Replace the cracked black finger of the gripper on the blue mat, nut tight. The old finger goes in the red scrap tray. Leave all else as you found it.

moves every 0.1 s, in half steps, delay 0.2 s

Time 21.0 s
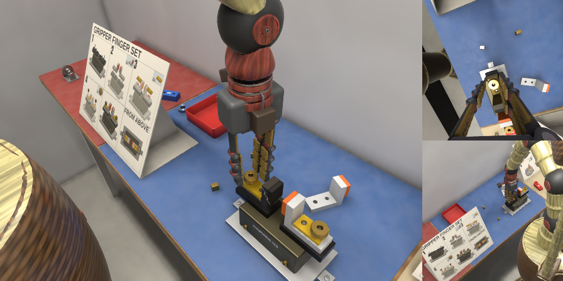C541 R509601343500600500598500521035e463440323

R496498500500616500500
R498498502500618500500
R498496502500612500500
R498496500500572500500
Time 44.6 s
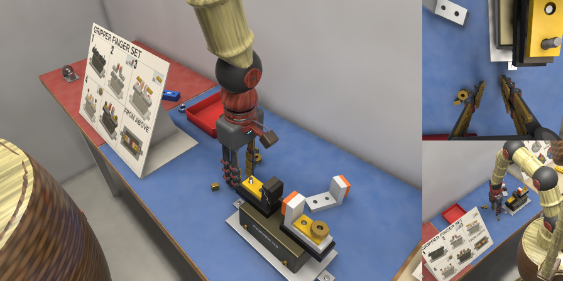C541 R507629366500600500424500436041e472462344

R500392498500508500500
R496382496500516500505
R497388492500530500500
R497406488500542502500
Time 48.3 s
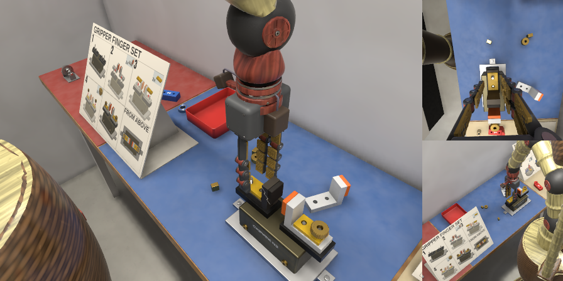C541 R512603340499600500577500564043e466442322

R496500500
hold
R496496500500500500471
hold
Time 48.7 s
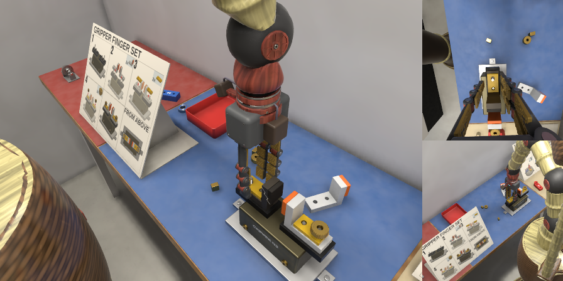C541 R512604340500600500577500564043e466442322

hold
hold
hold
hold
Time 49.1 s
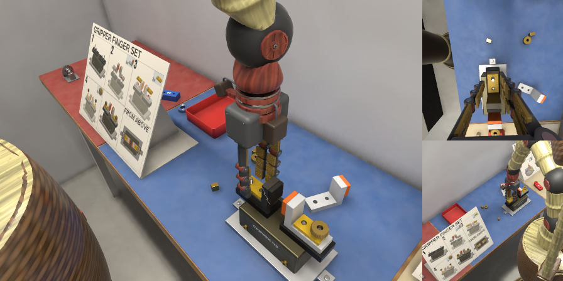C541 R512604340500600500577500564034e466442322

hold
hold
hold
R496490500
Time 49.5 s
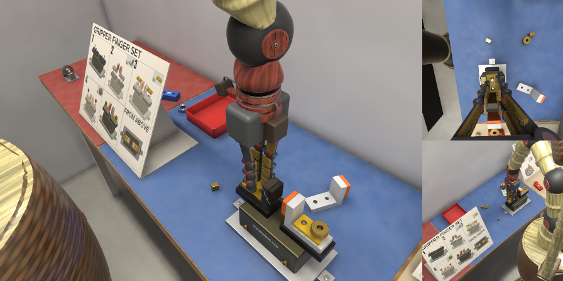C541 R512604340500600500577500564014e466442322

R498478500
R498466500
R498462500
R498468500
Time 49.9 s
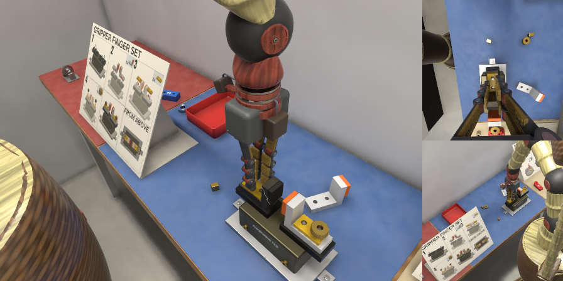C541 R512601340500600500577500564014e464440321

R498478500
R498490500
hold
R498496500
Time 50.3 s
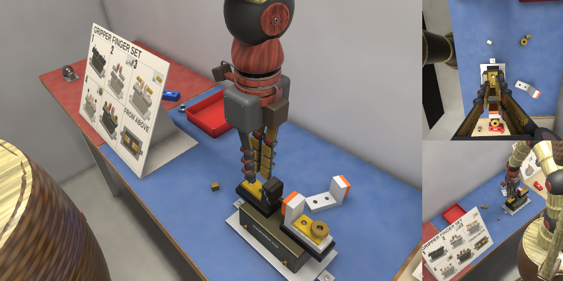C541 R511597340500600500577500564014e462437321

hold
hold
R496496500500500500529
hold
hold
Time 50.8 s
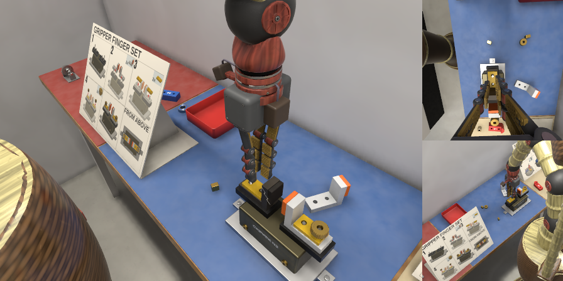C541 R512597340500600500577500564014e462437321

hold
hold
hold
hold
hold
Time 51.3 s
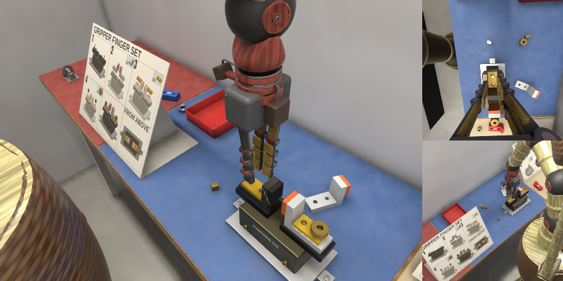C541 R512597340500600500577500564030e462437321

hold
hold
R498502498
R498512498
R498524500
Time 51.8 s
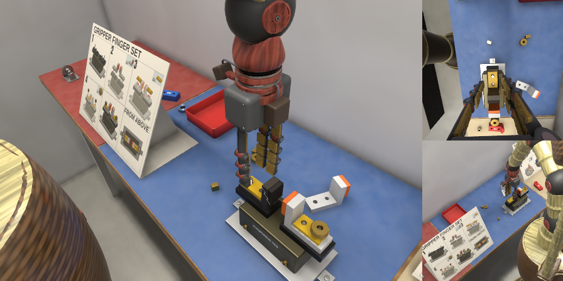C541 R512597340500600500577500564043e462437321

R498532500
R496532500
R496522500
R496510500
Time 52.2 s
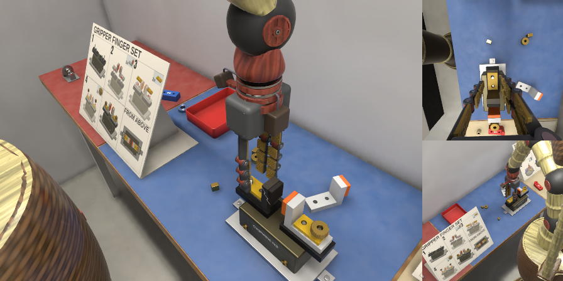C541 R512602340499600500577500564043e466442322

hold
hold
R498496500500500498471
R498498500
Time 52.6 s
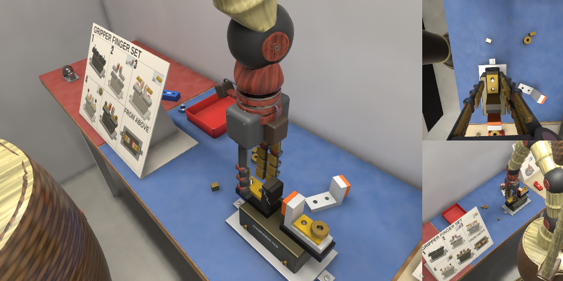C541 R512605340500600500577500564043e466443322

hold
hold
hold
hold
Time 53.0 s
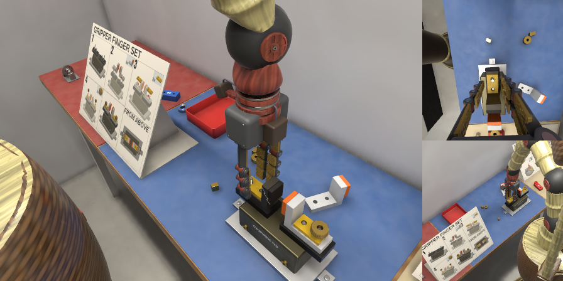C541 R512605340500600500577500564040e466443322

hold
hold
hold
hold
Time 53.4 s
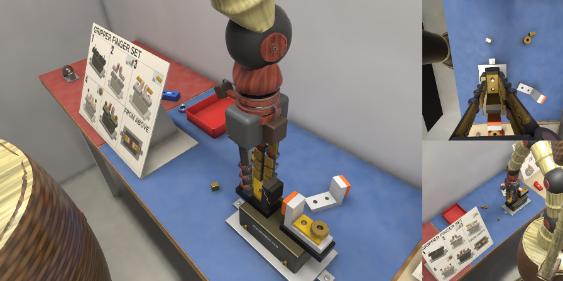C541 R512605340500600500577500564028e466443322

hold
hold
R498486498
R498476498
R498464498
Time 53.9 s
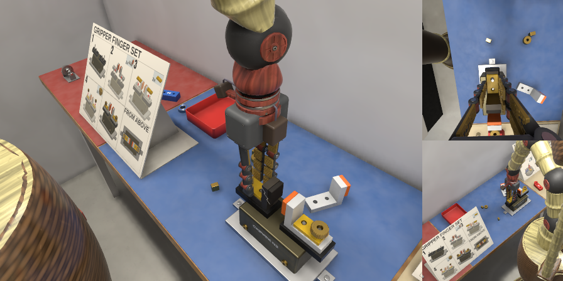C541 R512605340500600500577500564027e466442322

R496462498
R498466500
R498476500
hold
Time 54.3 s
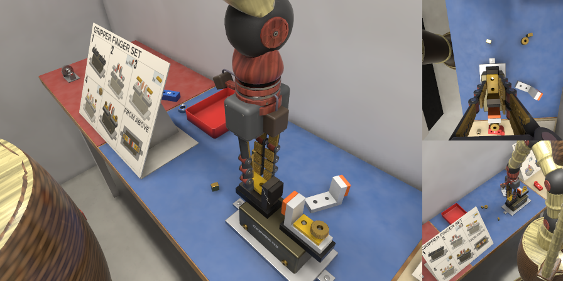C541 R512599340500600500577499564027e462438321

R498492502
hold
R496496500500500500500
hold
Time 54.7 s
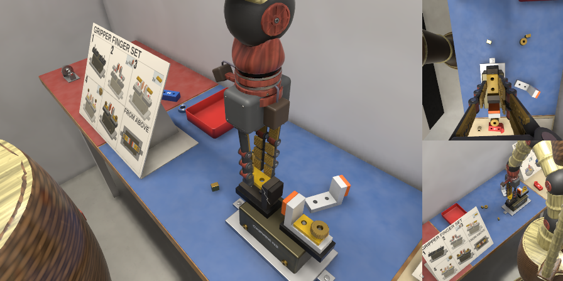C541 R512597340500600500577500564027e462437321

hold
hold
R497488510
R494484526
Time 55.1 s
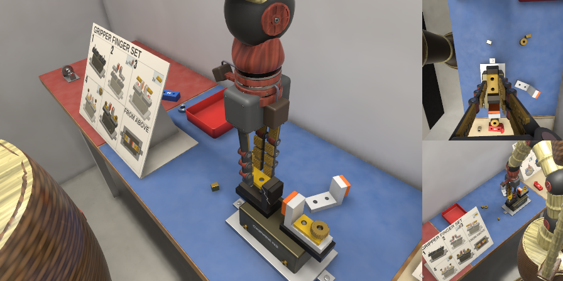C541 R512597340500600500577500564027e462437321

R487488557
R479504583
R476534594
R477566588
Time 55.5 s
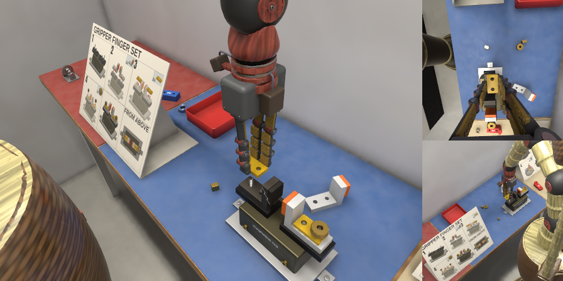C541 R510596350500600500577500564027e460438326

R483592565
R491602541
R495596518
R498582506
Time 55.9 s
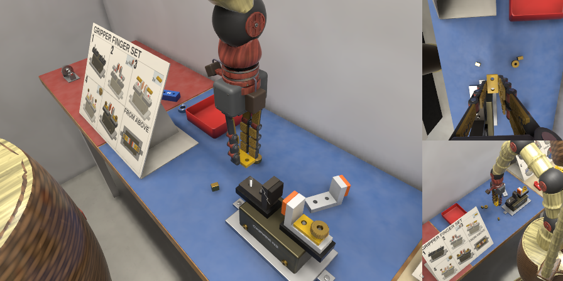C541 R507613365500600499577501564027e466451339

R498564498
R498548496
R498532498
R496522498500500500515
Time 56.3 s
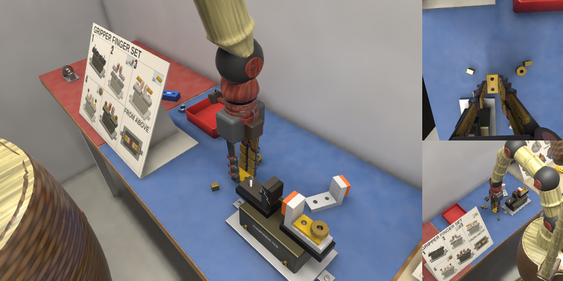C541 R507628366500600500577500564027e472462343

R496510498500500500514
hold
hold
hold
